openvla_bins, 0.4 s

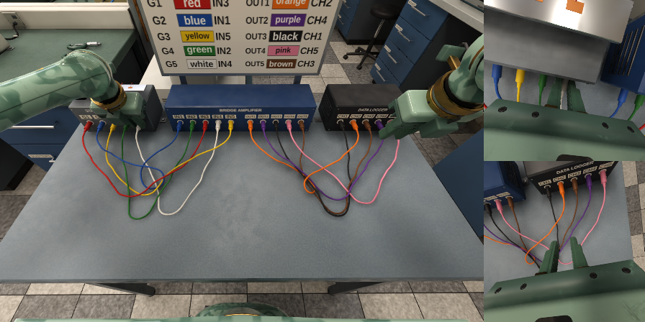R 320 -59 441, 0 29 96, 100 -1 0, 23. L -302 -108 605, 0 31 95, 100 -1 0, 12. Base. Head 0 53. Camera 471, 0 -60 -80

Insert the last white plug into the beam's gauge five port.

128 128 128 128 128 128 52 128 133 124 128 128 128 0 128 128 128 128 128
